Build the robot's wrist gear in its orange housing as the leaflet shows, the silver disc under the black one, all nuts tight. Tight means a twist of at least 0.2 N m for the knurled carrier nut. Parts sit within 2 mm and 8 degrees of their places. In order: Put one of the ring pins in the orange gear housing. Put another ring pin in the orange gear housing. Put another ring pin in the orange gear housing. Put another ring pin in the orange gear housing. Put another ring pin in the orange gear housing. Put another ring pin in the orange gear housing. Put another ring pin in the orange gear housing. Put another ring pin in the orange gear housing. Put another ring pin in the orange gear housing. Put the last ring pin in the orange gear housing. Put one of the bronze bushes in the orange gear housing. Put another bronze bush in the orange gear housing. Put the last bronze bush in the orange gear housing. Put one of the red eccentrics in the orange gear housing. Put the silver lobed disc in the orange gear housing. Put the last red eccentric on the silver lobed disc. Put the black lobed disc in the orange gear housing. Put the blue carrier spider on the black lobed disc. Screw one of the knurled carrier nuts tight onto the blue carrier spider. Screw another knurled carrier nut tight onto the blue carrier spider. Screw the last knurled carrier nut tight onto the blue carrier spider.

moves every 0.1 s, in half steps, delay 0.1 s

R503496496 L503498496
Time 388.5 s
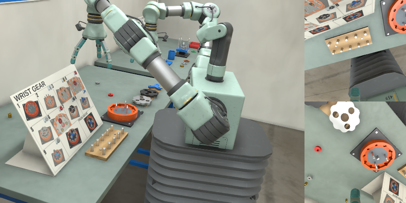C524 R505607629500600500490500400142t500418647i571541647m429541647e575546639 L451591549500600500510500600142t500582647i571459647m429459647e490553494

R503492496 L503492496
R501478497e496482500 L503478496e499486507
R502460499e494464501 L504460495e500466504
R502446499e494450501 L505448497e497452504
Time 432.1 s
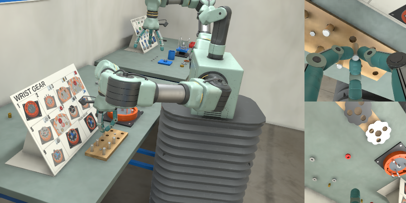C524 R506598668500600500495500400142t500418647i571541647m429541647e575536681 L467652528500600500433500574007t500512646i510494646m491495646e488585461

L539450600m510506494
L545462615500504500500t500491496i488507493m511506494
L548470620
L547474622502504499500i488508493
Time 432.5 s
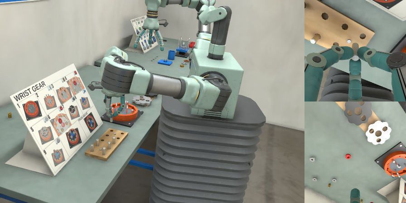C524 R506598668500600500495500400142t500418647i571541647m429541647e575536681 L474644546499600500434500575007t500512646i510494646m491495646e483580474

L547476622502504499500t500491495m512507493
L546482616i487508492
L543494607500504500500
L536516585t500490495
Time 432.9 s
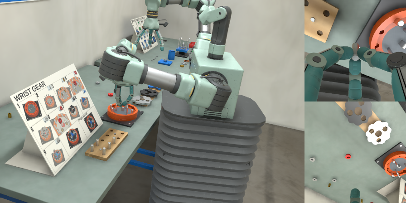C524 R506598668500600500495500400142t500418647i571541647m429541647e575536681 L481641567500600500436500577007t500512646i510494646m491495646e478577495

L526536563
L516548537i486509491m513507492
L510550518
L505534504
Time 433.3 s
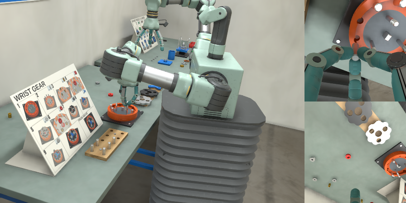C524 R506598668500600500495500400142t500418647i571541647m429541647e575536681 L485647578500600499437501577007t500512646i510494646m491495646e477580508

Lt500489495m513508492
hold
hold
L504500498
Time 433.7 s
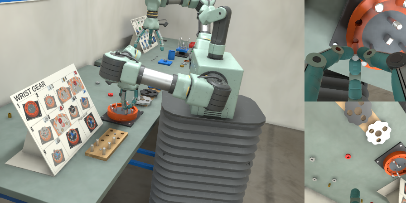C524 R506598668500600500495500400142t500418647i571541647m429541647e575536681 L486650579500600500437500577006t500512646i510494646m491495646e476584510

L501502497
L501506497
L501508497
L504510498
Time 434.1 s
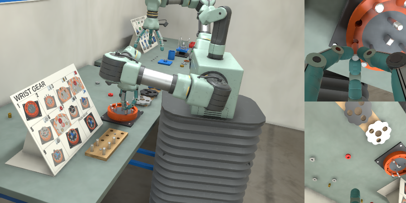C524 R506598668500600500495500400142t500418647i571541647m429541647e575536681 L485651578500600500437500577006t500512646i510494646m491495646e476584509

L504512498
L504512498
L502512499
L502510499
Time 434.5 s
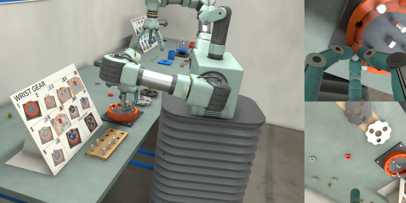C524 R506598668500600500495500400142t500418647i571541647m429541647e575536681 L486654579500600500437500577006t500512646i510494646m491495646e476586510

L501510497
L503510496
L503510496
L504508498
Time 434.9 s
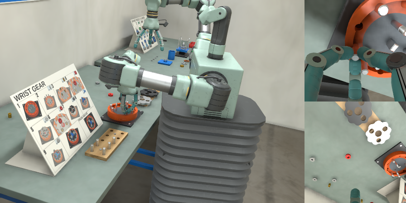C524 R506598668500600500495500400142t500418647i571541647m429541647e575536681 L485656578500600500437500577006t500512646i510494646m491495646e476587510

L502506499
hold
hold
L502498499
hold
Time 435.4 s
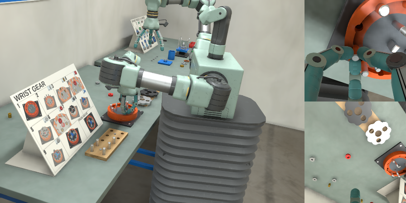C524 R506598668500600500495500400142t500418647i571541647m429541647e575536681 L486657579500600500437500577006t500512646i510494646m491495646e475588510

hold
hold
hold
hold
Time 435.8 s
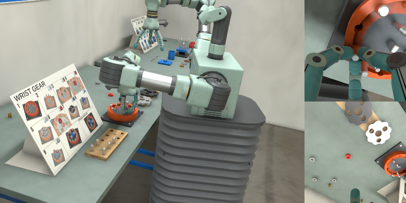C524 R506598668500600500495500400142t500418647i571541647m429541647e575536681 L485657579500600500437500577006t500512646i510494646m491495646e475588510

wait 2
Li487509492m512507492
Lt500495498i494504497m506503497
Lt500501500i500500501m499500500
Lt500502500i501499500m499499500
Lt500503500i502499500m498499500
Lt500503500i503498499m497498500
Lt500504500i504498499m495497500
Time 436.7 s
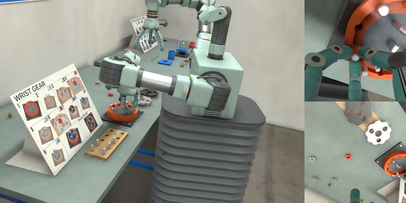C524 R506598668500600500495500400142t500418647i571541647m429541647e575536681 L486657579500600500437500577011t500514646i512493647m490494646e475588510

hold
Li502499500
hold
Lm499500500
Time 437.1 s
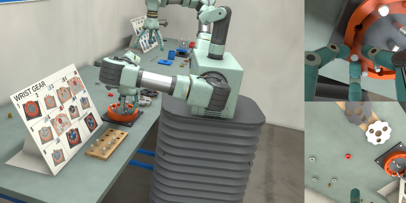C524 R506598668500600500495500400142t500418647i571541647m429541647e575536681 L486657579500600500437500577020t500518646i515491646m485491646e475588510

L503482496
L503458496
L501434490
L500420479
L497430458
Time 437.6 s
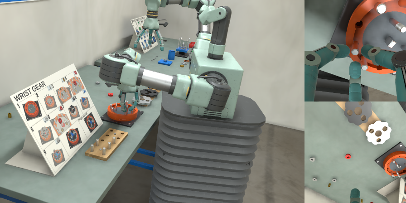C524 R506598668500600500495500400142t500418647i571541647m429541647e575536681 L485651578500600500437500577020t500518646i515491646m484491646e476584509

L493450433502498499500
L488476404
L484496381500496500500
L484506367500496500500
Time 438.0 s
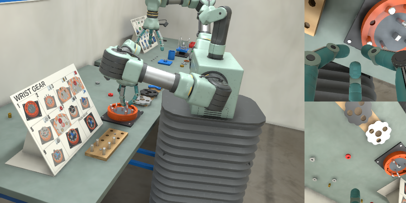C524 R506598668500600500495500400142t500418647i571541647m429541647e575536681 L484642569500600500436500577020t500518646i515491646m484491646e477578498

L484510360
L484510360500496500500
L484510360
L487516373498496501500
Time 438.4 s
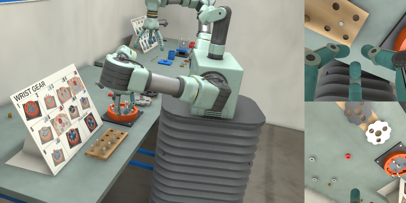C524 R506598668500600500495500400142t500418647i571541647m429541647e575536681 L481644545500600501435499576020t500518646i515491646m484491646e483579475

L487526390
L491544418
L495564446500498500500
L498570471
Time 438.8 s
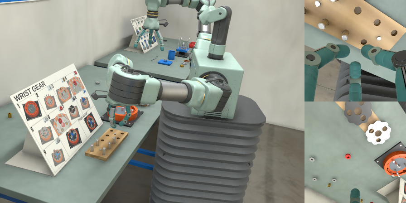C524 R506598668500600500495500400142t500418647i571541647m429541647e575536681 L479648526500600501433499574020t500518646i515491646m484491646e491582457

L500566488
L501544497
L502522499
L502506499
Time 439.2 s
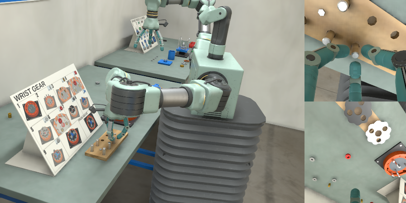C524 R506598668500600500495500400142t500418647i571541647m429541647e575536681 L478660522500600501433499574020t500518646i515491646m484491646e492589454

hold
hold
hold
Lt500495500i497502500m504502500
hold
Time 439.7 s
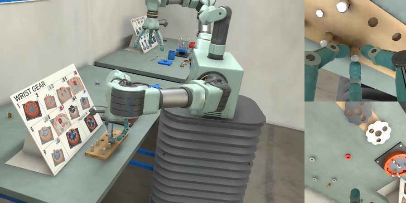C524 R506598668500600500495500400142t500418647i571541647m429541647e575536681 L478661522500600501433499574020t500518646i515491646m484491646e492590454

Lt500495500i496502500m504502500
Lt500495500i496502500m504502500
Lt500495500i496502500m504502500
Lt500499500i498501500m502501500
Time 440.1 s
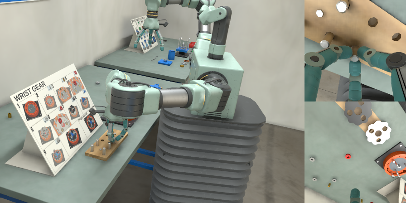C524 R506598668500600500495500400142t500418647i571541647m429541647e575536681 L478661522500600501433499574010t500512647i512493647m488493647e492590454

Lt500496498i495503497m506504497
Lt500492495i489506493m511507493
Lt500488493i485508490m515509490
hold
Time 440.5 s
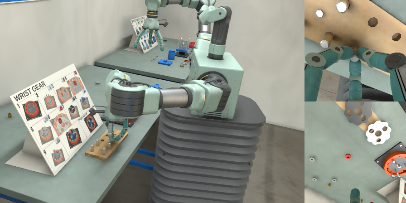C524 R506598668500600500495500400142t500418647i571541647m429541647e575536681 L478661522500600501433499574007t500511646i510494646m490494646e492590454

L502480499t500490494i487508492
L501456502
L501428513
L502416529497498499500
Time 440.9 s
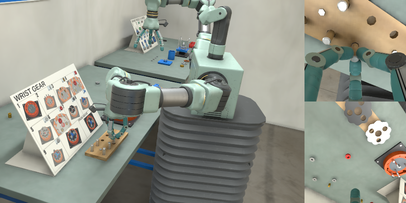C524 R506598668500600500495500400142t500418647i571541647m429541647e575536681 L478657522499600501433499574006t500511646i510495646m490494646e492588454

L502420554497496499500
L501434577499492498500
L501456600500490500500
L500474619500488500500
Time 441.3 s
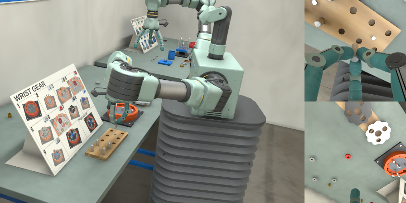C524 R506598668500600500495500400142t500418647i571541647m429541647e575536681 L478644532500600500430500572006t500511646i510495646m490495646e489580461

L501490630500488500500
L500496637500488500500
L500496637503488501500
L501496639501488502500
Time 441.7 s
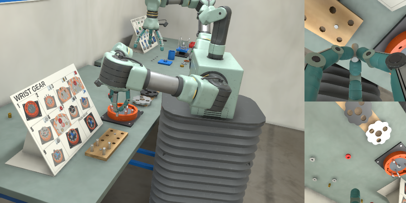C524 R506598668500600500495500400142t500418647i571541647m429541647e575536681 L477642555500600499425501567006t500511646i510495646m490495646e480578482

L500496637503486501500
L500496637501486502500
L500498637503486501500
L500500637501488502500
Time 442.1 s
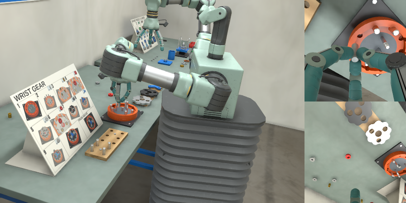C524 R506598668500600500495500400142t500418647i571541647m429541647e575536681 L477642579500600499420501560006t500511646i510495646m490495646e477579506

L500510628501488502500
L500522612501490502500
L502536581
L502546549503496501500
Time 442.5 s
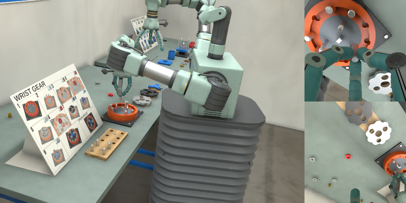C524 R506598668500600500495500400142t500418647i571541647m429541647e575536681 L477644601500600499416501555006t500511646i510495646m490495646e480580529

L501538522
L501522506
L502506499
hold
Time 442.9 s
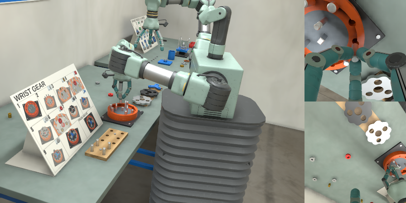C524 R506598668500600500495500400142t500418647i571541647m429541647e575536681 L476651606500600500416500554006t500511646i510495646m490495646e481585536

hold
hold
L501500497
L499502498
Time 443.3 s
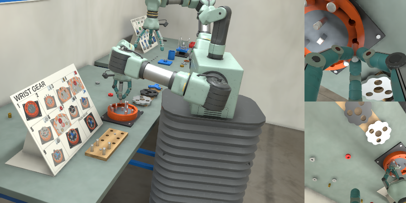C524 R506598668500600500495500400142t500418647i571541647m429541647e575536681 L477651606500600500416500554006t500511646i510495646m490495646e481586536

L499506498
L501508497
L502510499
L504510498t500490495i487507492m515507491
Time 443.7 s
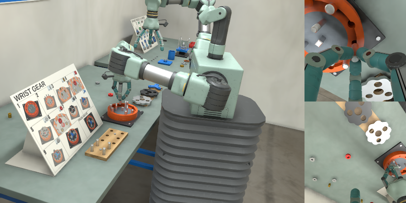C524 R506598668500600500495500400142t500418647i571541647m429541647e575536681 L476652606500600500416500554006t500511646i510495646m490495646e481587536

L502510499
L503510496
L503508496
L503508496
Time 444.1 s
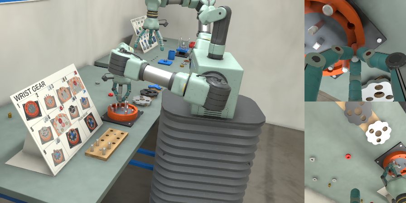C524 R506598668500600500495500400142t500418647i571541647m429541647e575536681 L476655606500600500416500554006t500511646i510495646m490494646e480588536

L502508499
L502510499
L502508499
hold
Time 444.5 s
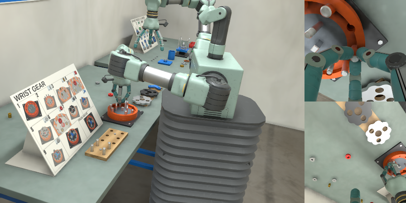C524 R506598668500600500495500400142t500418647i571541647m429541647e575536681 L476657606500600500416500554006t500511646i510495646m490494646e480589536

hold
Li487506493m514507492
Lt500495498i494503497m507503496
Lt500501500i501500500m500499500
Lt500502500i501499500m499499500
Lt500503500i502499500m498499500
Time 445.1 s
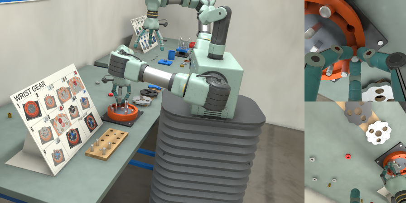C524 R506598668500600500495500400142t500418647i571541647m429541647e575536681 L476657606500600500416500554009t500512646i512494646m489494646e480590536

Lt500504500i503498500m497498500
Lm497498500
Lt500503500
Lt500502500i501499500m498499500
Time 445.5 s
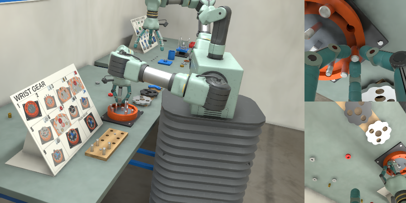C524 R506598668500600500495500400142t500418647i571541647m429541647e575536681 L476657606500600500416500554017t500516646i515492646m486492646e480590536

L502480495t500502500i501499500m498499500
L501458493
L499434482500502500500
L497424465500504500500
L494430439500508500500
